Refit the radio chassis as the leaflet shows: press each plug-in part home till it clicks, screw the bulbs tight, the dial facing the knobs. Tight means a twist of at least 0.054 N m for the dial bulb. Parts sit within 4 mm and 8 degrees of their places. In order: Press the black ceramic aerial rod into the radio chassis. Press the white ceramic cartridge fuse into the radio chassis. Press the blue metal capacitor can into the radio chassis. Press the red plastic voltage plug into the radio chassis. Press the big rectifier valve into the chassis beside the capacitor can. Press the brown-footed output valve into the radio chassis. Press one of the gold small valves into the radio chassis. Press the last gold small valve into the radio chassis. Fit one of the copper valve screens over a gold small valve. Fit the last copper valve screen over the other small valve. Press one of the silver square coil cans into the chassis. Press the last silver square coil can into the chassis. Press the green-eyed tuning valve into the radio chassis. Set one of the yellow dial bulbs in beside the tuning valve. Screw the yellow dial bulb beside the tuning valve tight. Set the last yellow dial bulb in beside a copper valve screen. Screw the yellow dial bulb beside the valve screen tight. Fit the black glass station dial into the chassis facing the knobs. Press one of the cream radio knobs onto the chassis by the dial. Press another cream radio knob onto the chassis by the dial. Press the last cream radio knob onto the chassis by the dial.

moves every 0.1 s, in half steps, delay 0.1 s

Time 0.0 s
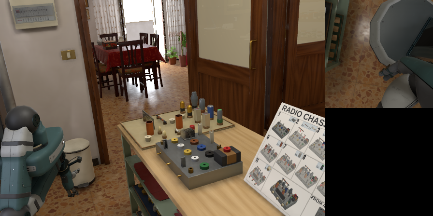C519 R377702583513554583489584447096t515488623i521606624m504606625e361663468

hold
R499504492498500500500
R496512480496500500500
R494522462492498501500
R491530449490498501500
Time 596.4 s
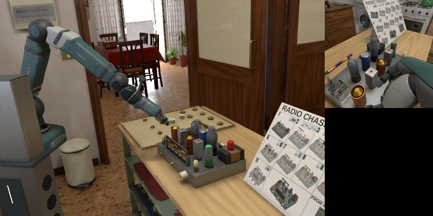C519 R494610546540579547560515422026t515518624i515575625m507543574e383512554

R501500606507486486500
R505506606507486486500
R509512605508486488500
R513516603508486488500
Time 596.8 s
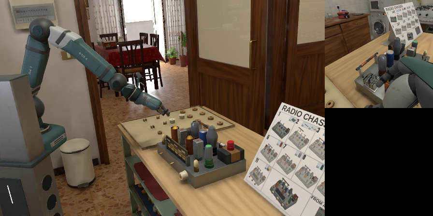C519 R495610568543572555570512429026t515518624i515575625m507543574e385513558

R512520601509486490500
R512524601509486490500
R514528600509486490500
R514530600509486490500
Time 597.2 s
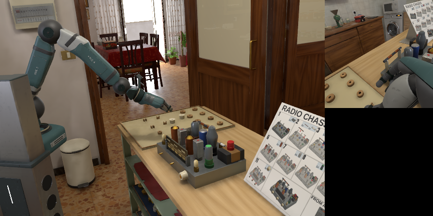C519 R498614590542565563577510438026t515518624i515575625m507543574e392517564

R513530599510488492500
R514530600511488491500
R516530602511488491500
R516538595511488491500
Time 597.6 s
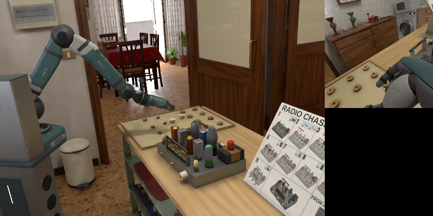C519 R501620611540557571584509446026t515518624i515575625m507543574e401524573

R511548584513492490500
R507562558513496490500
R503570529512500493500
R502558510510502494500
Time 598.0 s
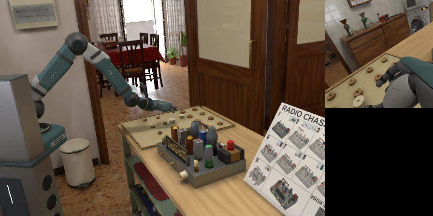C519 R503631626539548578587508451026t515518624i515575625m507543574e412535581

R499540503507502495500
R499520498
hold
hold
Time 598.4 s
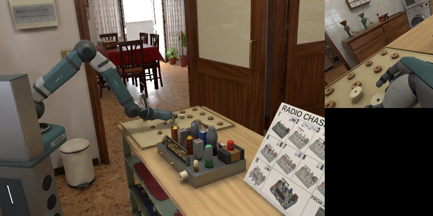C519 R503638627541544580587508451026t515518624i515575625m507543574e415539582

hold
hold
R501504502
R503508503
R503510503
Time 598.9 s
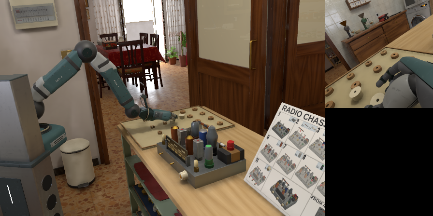C519 R503639627541544580587508451026t515518624i515575625m507543574e416540583

R503510501
R502510499
R500510500
R500510500
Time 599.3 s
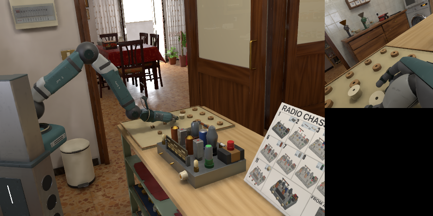C519 R504642627541544580587508451026t515518624i515575625m507543574e417542583

R500510500
R500512500
R502512499
R502508499
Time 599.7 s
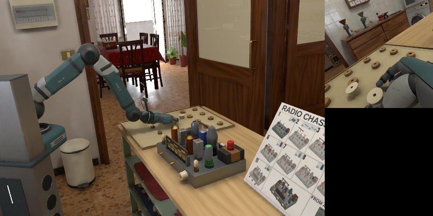C519 R504644627541544580587508451026t515518624i515575625m507543574e418544583

hold
hold
R497500499t500502500i500498500
R495500498t500505500i500495500
Ri500495500
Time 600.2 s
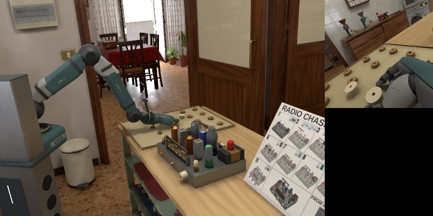C519 R504645627541544580587508451025t515519624i515574625m507543574e418544583

Rt500504500i500495500
Rt500504500i500495500
Ri500495500
Rt500504500i500495500
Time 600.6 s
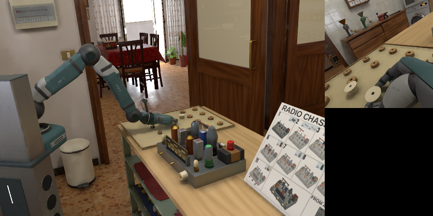C519 R503645627541544580587508451017t515524624i515568626m507543574e418544583

Rt500501499i500497499
Rt501505499i501494498m500500499
Rt501510498i501491497m500500497
Rt501511498i501491498
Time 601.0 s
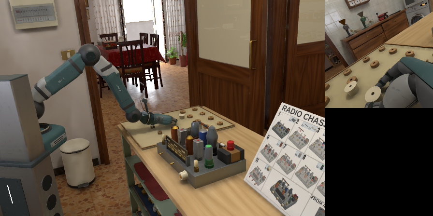C519 R503645627541544580587508451015t515524624i515566625m507543573e418544583

Rm500500497
Ri501491498m500500497
Rm500500497
Rm500500497
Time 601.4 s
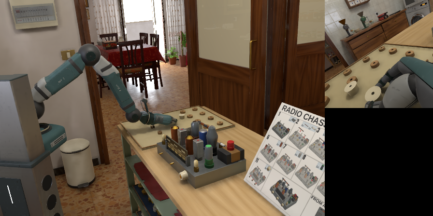C519 R503645627541544580587508451014t515525624i515566625m507543569e418544583

hold
R500498500m500500497
R500492500498500501500
R500484500494498502500t500510498m500500497
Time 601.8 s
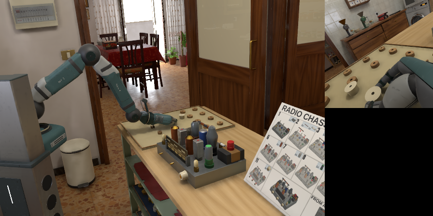C519 R503644627541545580587508451014t515525624i515566625m507543565e418543583

R500476500489496505500
R504472498483494507500
R505478496478492509500m500501499
R506486493472490512500
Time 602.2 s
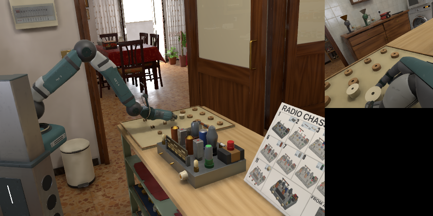C519 R504639626536555575588506454014t515525624i515566625m507544563e414538581

R508490492470488512500
R510492492470486512500
R510494492470486512500
R510494492471484514500
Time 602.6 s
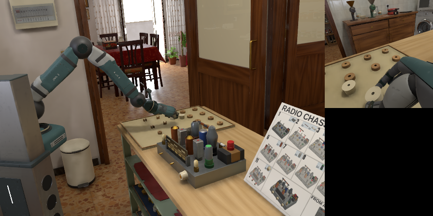C519 R505639625523573564592505461015t515525624i515566625m507544563e412534580

R510494492471484514500
R509494490473482513500
R510496492474482515500
R510496492474480515500
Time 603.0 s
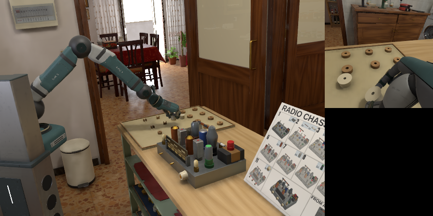C519 R506638622507587549596508472015t515525624i515566625m507544563e412534579

R510496492476480515500
R510496492478480514500
R512496493478480516500
R512496493479478517500
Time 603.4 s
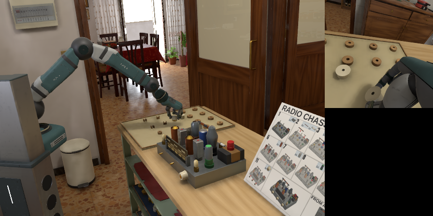C519 R508638620490594533598516485014t515525624i515566625m507544563e414537579

R512496493479478517500
R510498494481476517500
R510500494483476516500
R510502494483476516500
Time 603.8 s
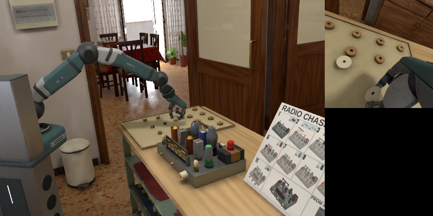C519 R510637618474595516596527499014t515526624i515566625m507544563e419544580

R510510492486480514500
R509520490490484513500
R507520491493488509500
R506516493495494504500
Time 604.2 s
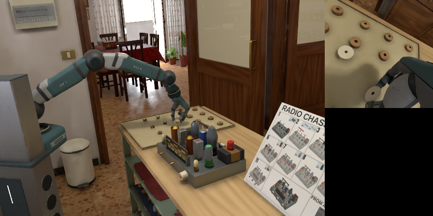C519 R511641615463593504593536509014t515526624i515566625m507544563e424552581

R504508498498498501500
R500502500
R498500501500500500500
hold
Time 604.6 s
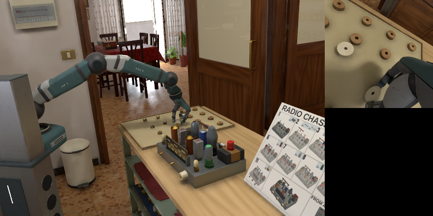C519 R511642615462593503592537510014t515526624i515566625m507544563e425553581

hold
R500500500
hold
R499502498
hold
R500502500
R500502500
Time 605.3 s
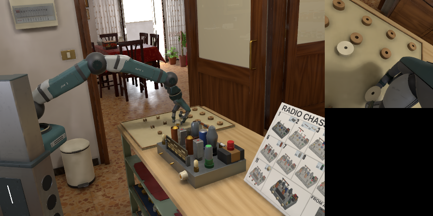C519 R511642615463593503592537510014t515526624i515566625m507544563e425553581

R500504500
hold
R500502500
R500502500
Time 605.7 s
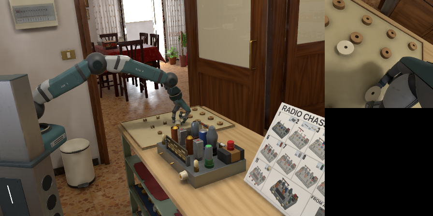C519 R511643615463593503592537510014t515526624i515566625m507544563e425554581

hold
R500502500
R500504500
hold
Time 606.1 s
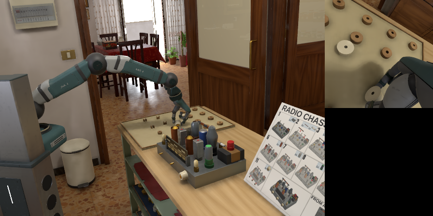C519 R511643615463593503592537510014t515526624i515566625m507544563e425554581

R500500500
hold
Rt499510498m500501500
hold
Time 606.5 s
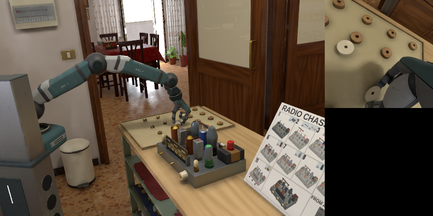C519 R511643615463593503592537510014t515525624i515566625m507545563e425554581

hold
hold
R499500498t500506499i501495499
Rt500501500i500499500
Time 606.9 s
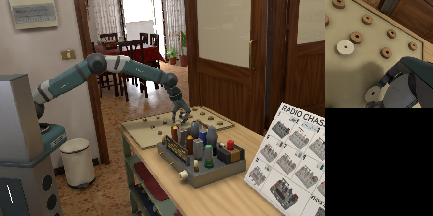C519 R511643615463593503592537510015t514525624i515566625m507545563e425554581

Rt500498500i500502500
Rt500496500i500504500
Rt500495500i500506500m500499502
Rt501496500i500506500m500498506
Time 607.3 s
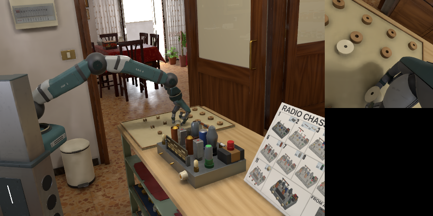C519 R511643614463593503592537510021t514521624i515570625m507545563e425554581

Rt501498500m500498507
Rm499499507
Rm499500505
Rm500501504
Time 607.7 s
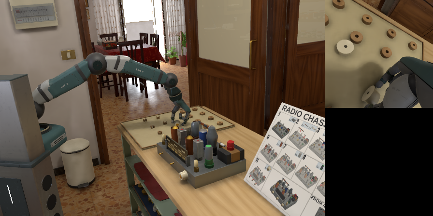C519 R511643614463593503592537510024t515520624i515574625m506543572e425554581

hold
hold
hold
hold
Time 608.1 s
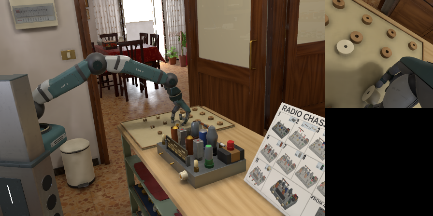C519 R511643614463593503592537510024t515519624i515574625m507544574e425554581

hold
hold
hold
hold
R500500500502500495500
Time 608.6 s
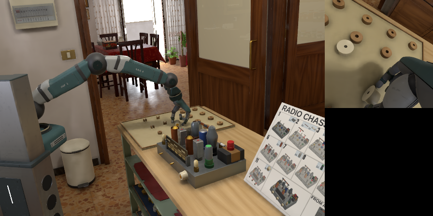C519 R511643614463593503592537510024t515519624i515574625m507544574e425554581

R498500501504502490500
R496498500505504485500
R495498498508504482500
R495500498508504482500
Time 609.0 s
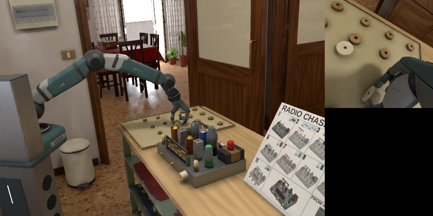C519 R511643615471595507595529509024t515519624i515574625m507544574e422547580

R495502498509504479500
R495502498510504476500
R494502496510504476500
R494502496510504476500
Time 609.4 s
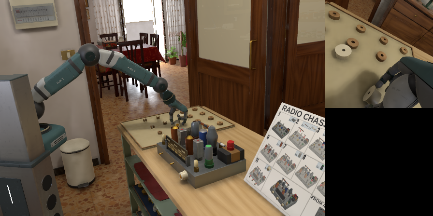C519 R511644614487598514599512507024t515519624i515574625m507544574e418541578

R495502498511504476500
R493500499512504478500
R493502499510504478500
R495502498509504481500
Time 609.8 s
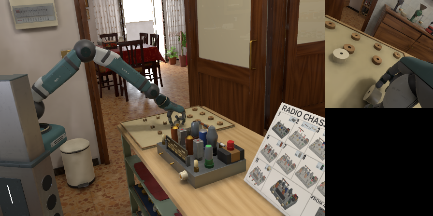C519 R510644614505597522600494505024t515519624i515574625m507544574e415537577

R495504498508504484500
R496504500508502484500
R498502501505502487500
hold
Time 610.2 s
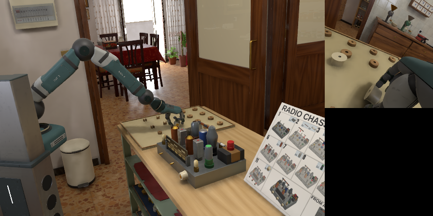C519 R510644614517594528598481502024t515520624i515574625m507544574e415537577

R500502500501500497500
hold
hold
Rt500505500i500496500
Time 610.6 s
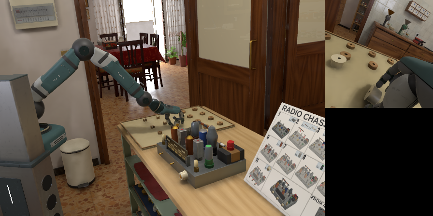C519 R510644614519594529598479501024t515520624i515574625m507544574e415537577

hold
Rt500505500i500496500
Rt500504500i500496500
Rt500504500i500496500
